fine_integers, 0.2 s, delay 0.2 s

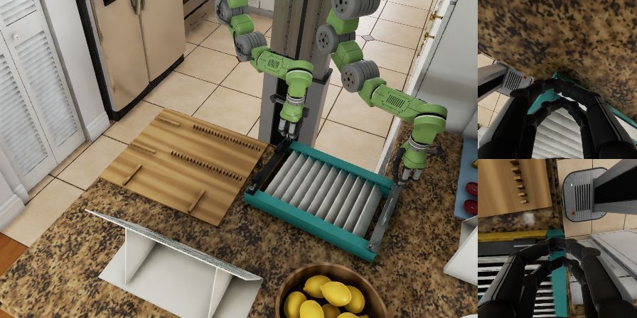R 314 120 87, 0 0 -100, -99 12 0, 0, tips 19 -7 146, 18 2 145, -18 9 148, -18 1 143. L 347 518 87, 0 0 -100, 88 47 0, 0, tips 19 1 145, 18 -8 146, -18 2 143, -18 10 148. Base. Camera 1360 385 1053, -64 -28 -72, -43 90 3
31379,12047,8725,20848,-23446,-31,0,1852,-696,14585,1842,183,14546,-1842,892,14796,-1842,146,14306,34657,51779,8681,16135,26942,33,0,1870,111,14511,1842,-764,14611,-1842,235,14277,-1842,958,14828,0,0,0

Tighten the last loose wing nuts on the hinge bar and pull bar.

31402,12219,13305,21545,-22789,-25,0,1852,1537,13176,1842,-2785,12260,-1842,-2808,12096,-1842,2646,12406,34582,51852,13295,15186,27491,13,19,1869,-1689,13111,1842,2636,12211,-1842,2634,12377,-1842,-2942,12028,7,14,1
